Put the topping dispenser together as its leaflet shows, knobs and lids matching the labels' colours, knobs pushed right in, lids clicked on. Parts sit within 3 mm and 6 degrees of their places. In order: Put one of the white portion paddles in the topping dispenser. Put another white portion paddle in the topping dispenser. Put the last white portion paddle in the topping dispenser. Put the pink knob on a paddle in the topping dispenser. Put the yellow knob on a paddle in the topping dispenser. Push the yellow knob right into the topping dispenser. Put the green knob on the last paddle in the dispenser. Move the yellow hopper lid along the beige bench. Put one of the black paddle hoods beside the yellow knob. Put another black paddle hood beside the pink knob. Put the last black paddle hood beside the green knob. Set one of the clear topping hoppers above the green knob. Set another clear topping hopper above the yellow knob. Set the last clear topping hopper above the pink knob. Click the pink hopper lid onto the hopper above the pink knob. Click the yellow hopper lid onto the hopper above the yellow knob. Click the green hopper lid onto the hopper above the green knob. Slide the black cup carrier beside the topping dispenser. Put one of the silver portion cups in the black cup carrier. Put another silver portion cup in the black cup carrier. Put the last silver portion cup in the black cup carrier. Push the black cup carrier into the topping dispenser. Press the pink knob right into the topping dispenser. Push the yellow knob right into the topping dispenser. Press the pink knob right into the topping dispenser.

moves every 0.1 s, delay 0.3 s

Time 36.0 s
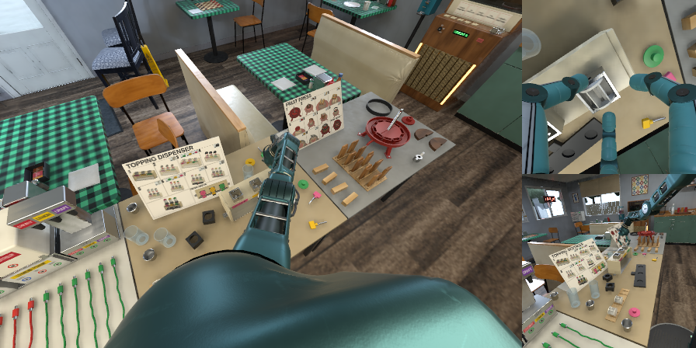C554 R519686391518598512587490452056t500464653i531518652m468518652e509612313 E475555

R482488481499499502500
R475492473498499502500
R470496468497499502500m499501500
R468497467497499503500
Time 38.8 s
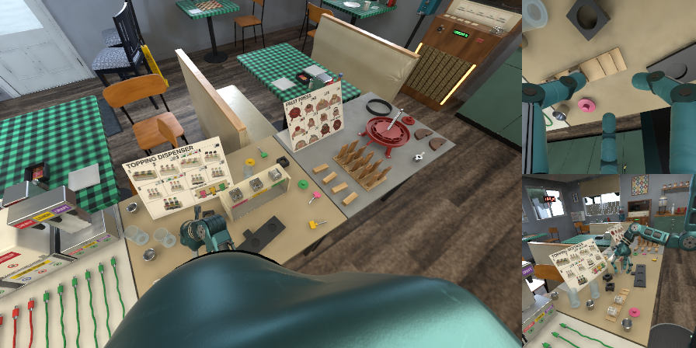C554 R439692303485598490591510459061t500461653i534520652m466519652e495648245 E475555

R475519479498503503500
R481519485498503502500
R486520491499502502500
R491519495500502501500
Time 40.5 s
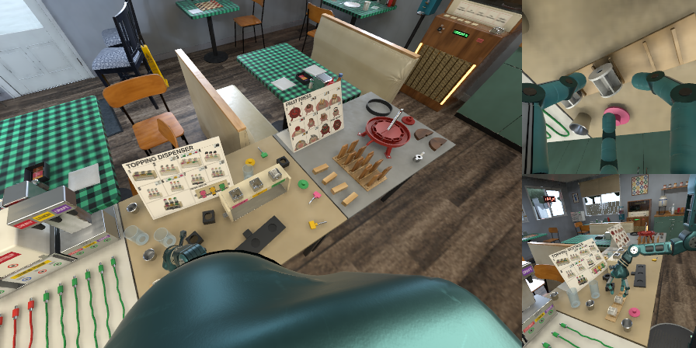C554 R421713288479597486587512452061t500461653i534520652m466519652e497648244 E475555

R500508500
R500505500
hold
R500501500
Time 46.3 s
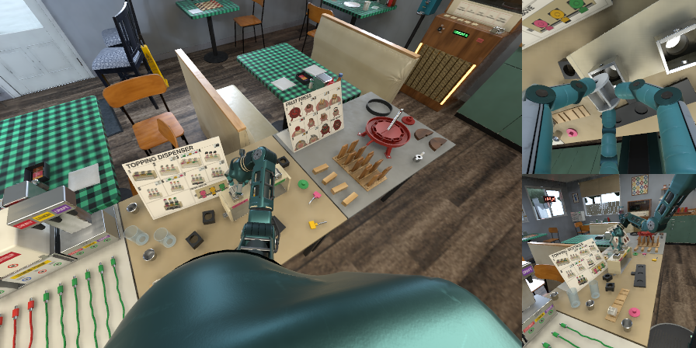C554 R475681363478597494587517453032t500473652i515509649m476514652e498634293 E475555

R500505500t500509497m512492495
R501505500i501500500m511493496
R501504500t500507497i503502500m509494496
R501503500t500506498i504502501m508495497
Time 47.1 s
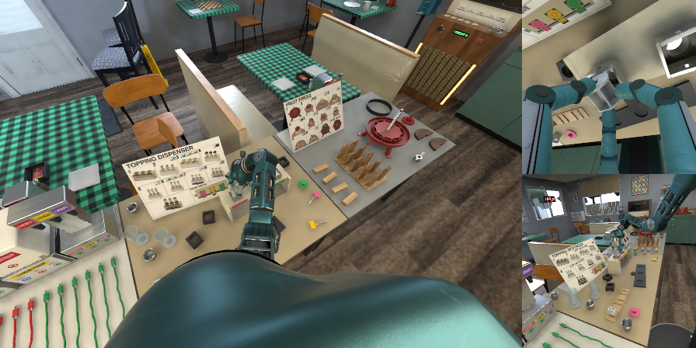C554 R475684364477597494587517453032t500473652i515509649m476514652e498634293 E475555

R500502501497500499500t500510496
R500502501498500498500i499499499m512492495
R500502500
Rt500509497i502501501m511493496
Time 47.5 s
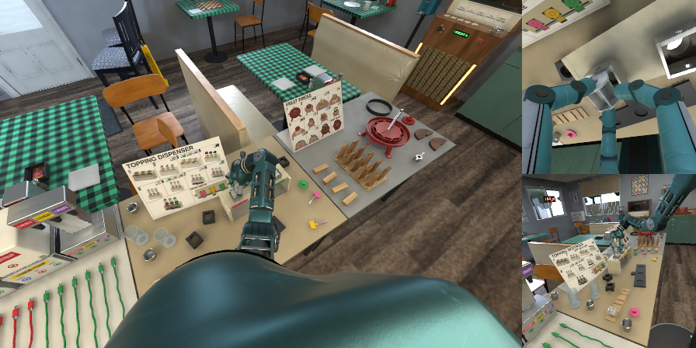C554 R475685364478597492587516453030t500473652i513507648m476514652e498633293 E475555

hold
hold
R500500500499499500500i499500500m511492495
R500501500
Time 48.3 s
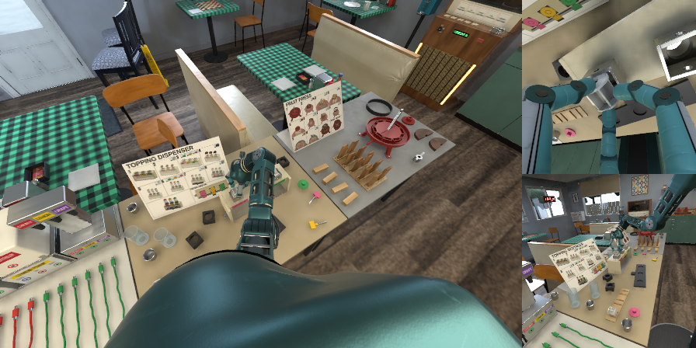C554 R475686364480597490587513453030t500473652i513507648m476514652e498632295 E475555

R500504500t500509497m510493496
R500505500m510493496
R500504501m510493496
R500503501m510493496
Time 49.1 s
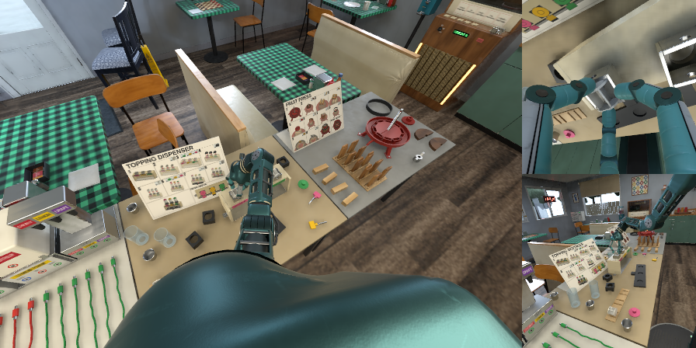C554 R475689365481597488587511453031t500473652i514508648m476514652e497631297 E475555

Rt500506498m507495497
Rt500502499m502498499
Rt500499500m499500500
Rt500499500i501501500
Rt500498500i502501500m499501500
Rt500498500i503502500m498501500
Rt500494500i508505502m495503500
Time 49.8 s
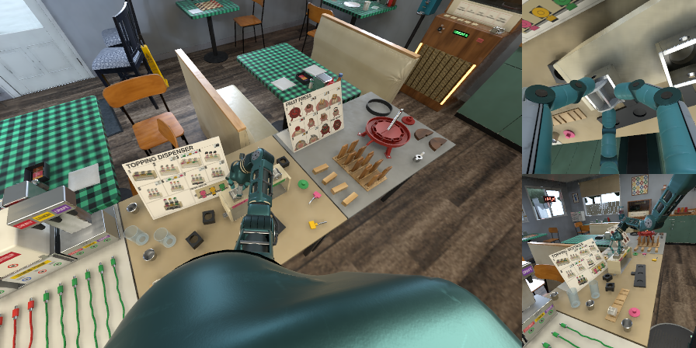C554 R475689365481598488587511453032t500472652i514508648m475514652e497631297 E475555

Rt500493500i513507503m493504500
Ri513507503m495503500
Ri510506502m498501500
hold
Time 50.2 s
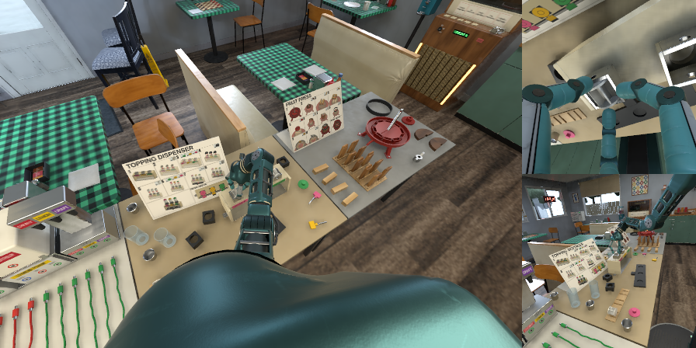C554 R475689365481598488587511453038t500469653i517510648m473516652e497631297 E475555

Ri503502501
hold
hold
R500497500
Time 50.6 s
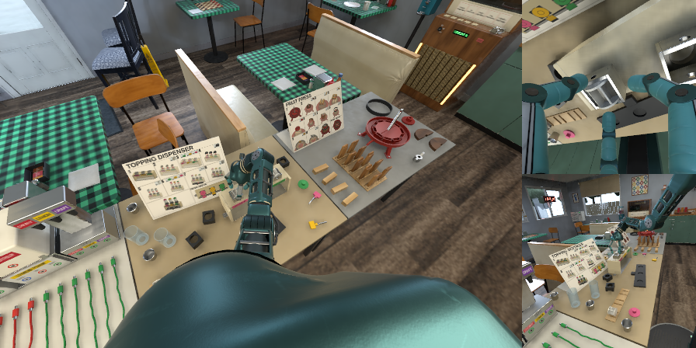C554 R475689365481598488587511453055t500463653i530517652m468518652e497631297 E475555

R500493499t500499500i501501500m499501500
R499489496
R497485493500499500500i502501500
R492484486501497499500t500499500
R486486478502495498500m499501500
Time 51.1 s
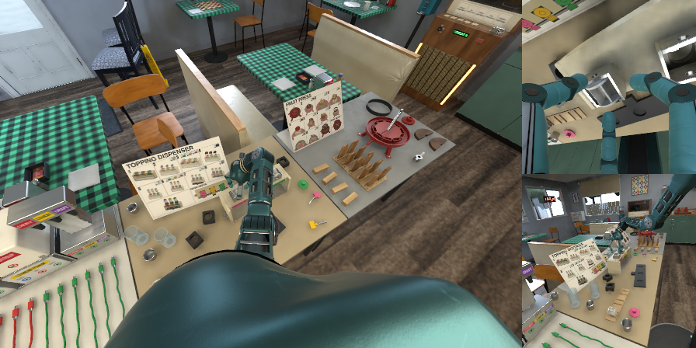C554 R475688364481598488587511453057t500463653i531518652m468518652e497631297 E475555

R481491470502494498500
R477494465502494498500
R476496461502493497500
R477496461503493497500t500499500i501501500
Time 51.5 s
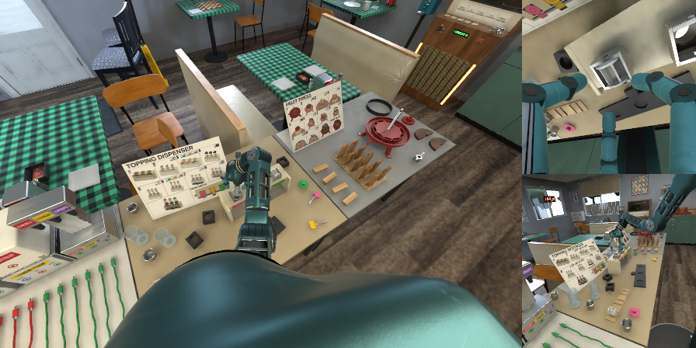C554 R472681359483598489589511456059t500462653i533519652m467519652e495635291 E475555

R477496461503493498500
R475496460502492498500
R474499461502491497500
R474502463503491496500
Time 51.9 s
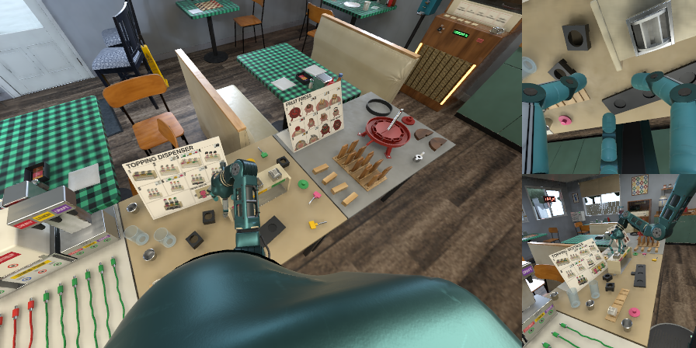C554 R462679343488599493594508466060t500462653i533519652m466519652e491641278 E475555

R474504465503490496500
R473506467503488495500
R471509468503487495500
R469511467503487495500
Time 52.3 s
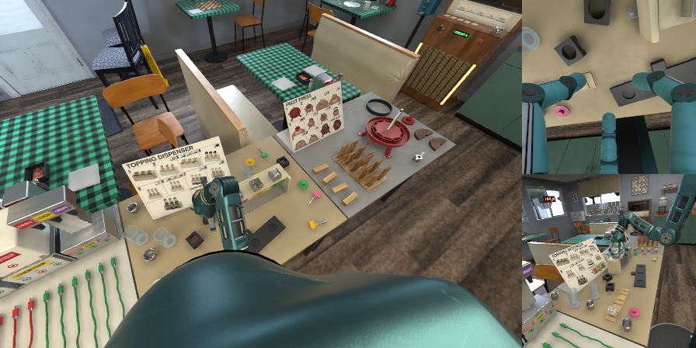C554 R451679326494600496597505478062t500461653i534520652m466519652e489645265 E475555

R468511467503487494500
R468510466502487494500
R469509466502487494500
R470508466502487494500
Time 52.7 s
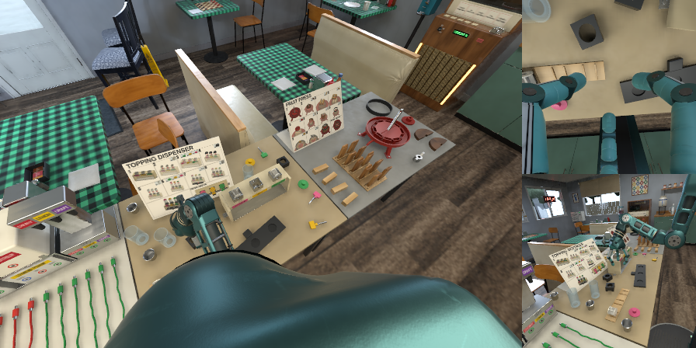C554 R439682312502600501600498497062t500461653i534520652m466519652e487647257 E475555

R470510467502487494500
R469513468501488494500
R468515469501488495500
R467516471501488495500
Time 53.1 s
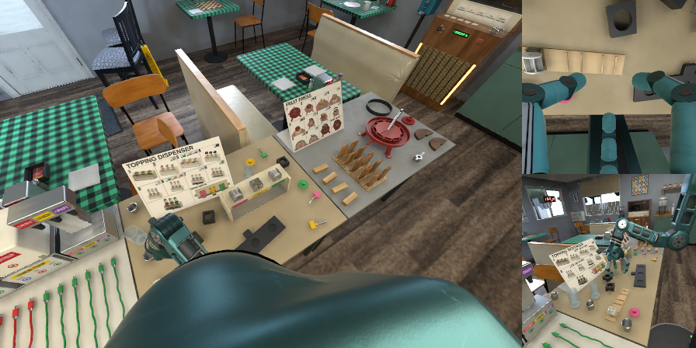C554 R426686297512599506598487516062t500461653i534520652m466519652e484646255 E475555

R466518474500489495500
R466519477500490495500
R469519479500491496500
R473519482499492497500
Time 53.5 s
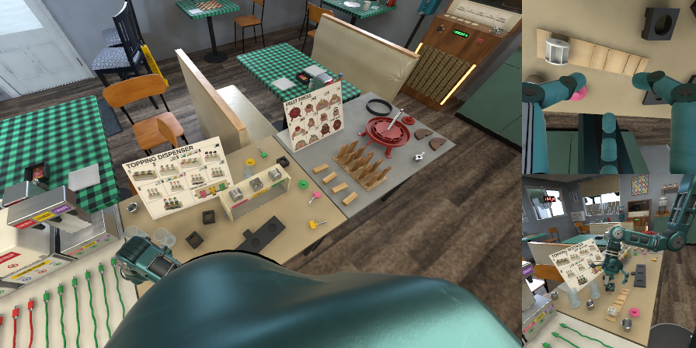C554 R412693284520597512592477533062t500461653i534520652m466519652e476645255 E475555

R481521487499494498500
R488522491500496498500
R494520496500497499500
R496516499
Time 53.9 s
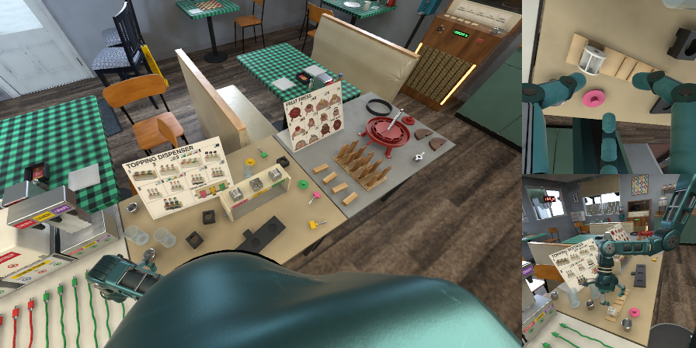C554 R399701275525596515584471545062t500461653i534520652m466519652e463641255 E475555

R499511500499499500500
R499506500
hold
R500501500
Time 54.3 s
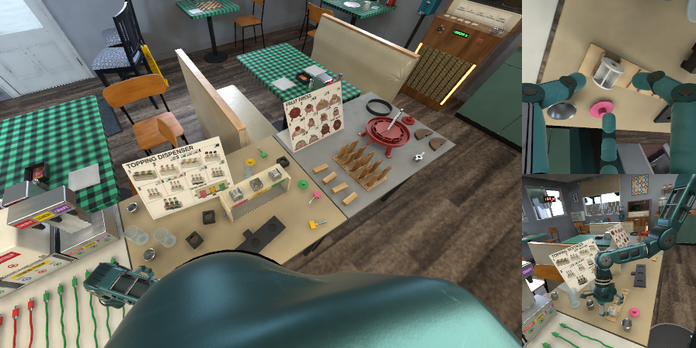C554 R396710273527595516581468549062t500461653i534520652m466519652e458639256 E475555

hold
hold
R500503501
R500507501t500501500i499500500
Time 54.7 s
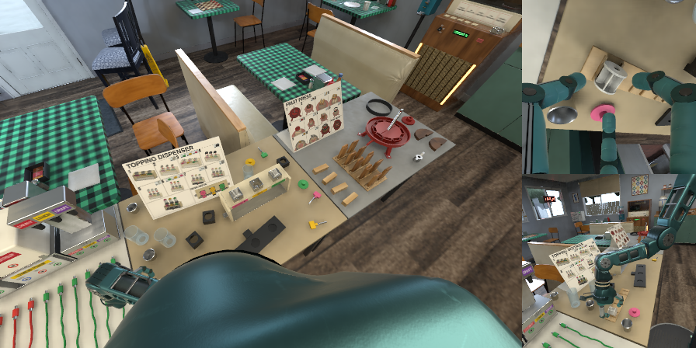C554 R395711273527595516581469550062t500461653i534520652m466519652e457638256 E475555

R499511502
R499514502
R500514501m501500500
R500512500
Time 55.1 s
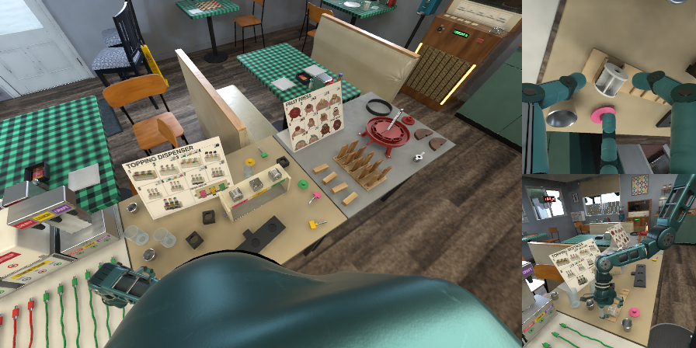C554 R395713273527595515581469550061t500461653i534520652m466519652e456638256 E475555

R500509500
R500506500
hold
hold
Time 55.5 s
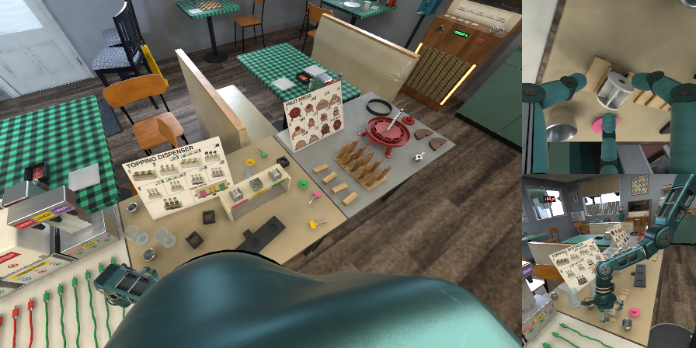C554 R395719273527595516581469550060t500462653i534519652m467519652e454637257 E475555

hold
Rt500506500i496497500m505497500
Rt500512500i491495500m510494500
Ri490494500m510494500
Rt500502499i497498499m503498499
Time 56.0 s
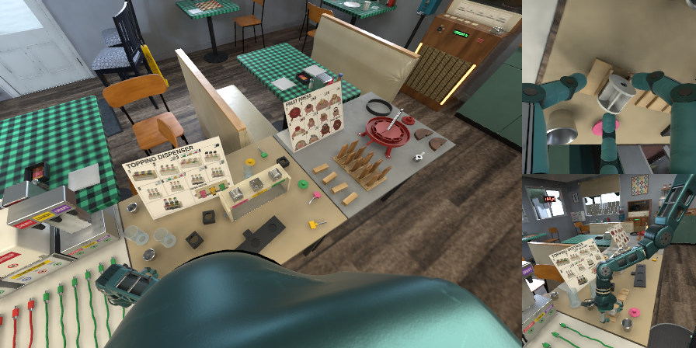C554 R395720273527595516581469550060t500462653i534519652m467519652e453636257 E475555

Rt500506498i492496498m508496497
Rt500509496i488493495m512493495
Rt500512497i486492495m514492495
hold
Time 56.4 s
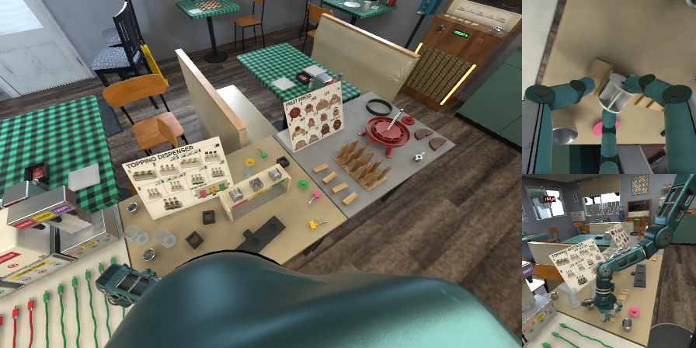C554 R395720273527595516581469550042t500471652i526515652m475514652e453636257 E475555

Rt500503499
hold
Rt500491504i498499501m501500501
Rt500491504
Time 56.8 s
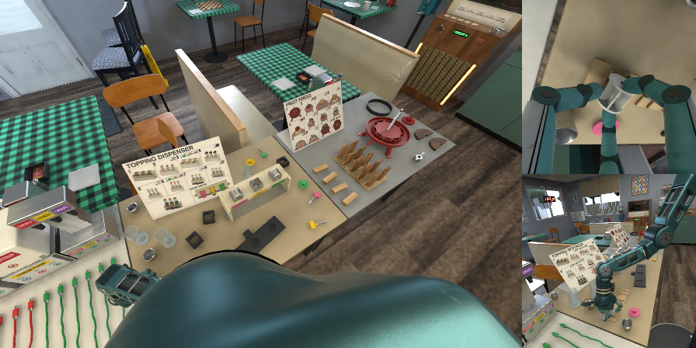C554 R395720273527595516581469550031t500483649i524514652m477513652e453636257 E475555

Ri497498501
hold
Ri495497499m503498499
R500499500i495497499
R500497499i494497499m504498499
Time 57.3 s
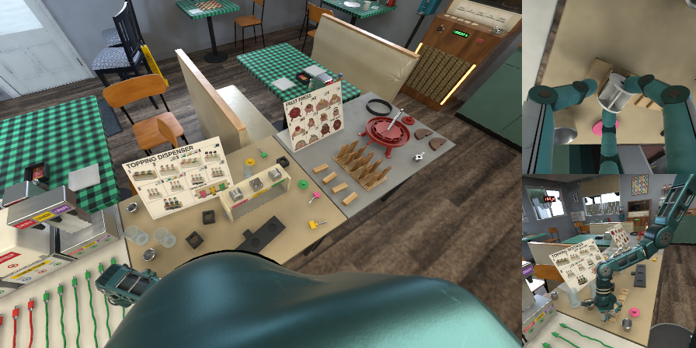C554 R395720273527595516581469550039t500475652i525515653m475514653e453636257 E475555

R500493499i494497498
R501488500m505497499
R504482503501500500500i494497498
R507477508501501501500i494497498m506496498
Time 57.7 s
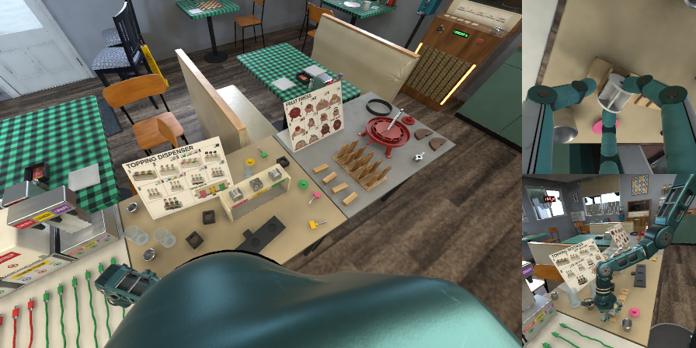C554 R395719273527595515581469550038t500474652i524514654m475514653e454637257 E475555

R512474512501503502500m507496498
R518472517502504502500i494496497m507496497
R522471520502504502500m508496497
R523471521502505502500
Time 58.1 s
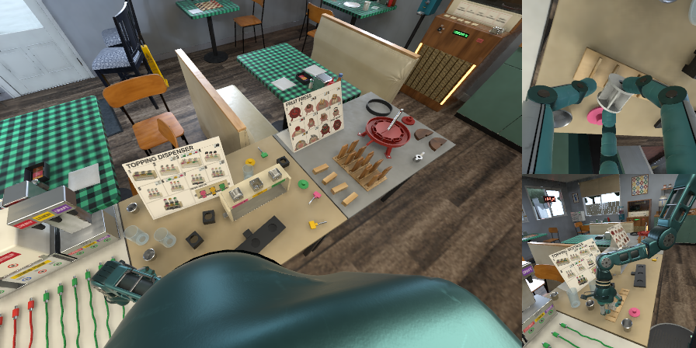C554 R397711275526595516582470549038t500474652i524514653m475514654e458639256 E475555

R523472522503505502500i493496497m508495497
R525475523503504502500
R527479525503504502500m509495497
R528482527503503501500i492495497
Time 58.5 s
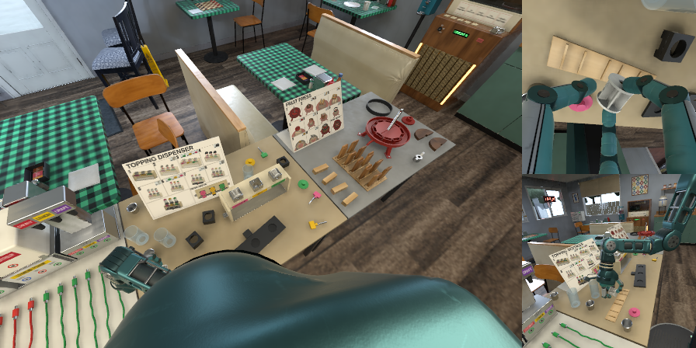C554 R406698284523596517586472542038t500474652i524514653m476514653e468643256 E475555

R529485529503502501500m509495496
R529488530503502501500m509495496
R529490531504502501500m510494496
R530491533504502501500i491495496
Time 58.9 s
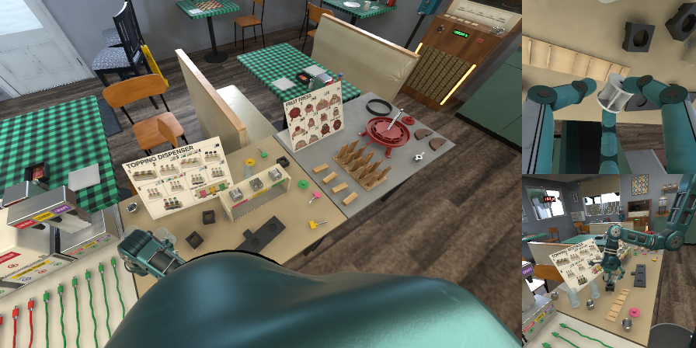C554 R418689295520596520589474537037t500474652i524514653m476514653e476645256 E475555

R530490533504502500500
R528490532504501500500m510494496
R527490532504501501500i490494496
R528489533504502501500
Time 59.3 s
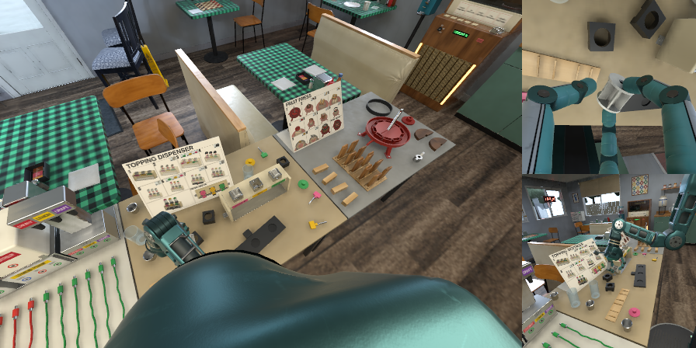C554 R432684311518595525591474532037t500474652i524514653m476514653e482646258 E475555

R528488533504502501500m511494496
R528489532503501501500
R528491532503501501500i489494496
R529493531m511493495
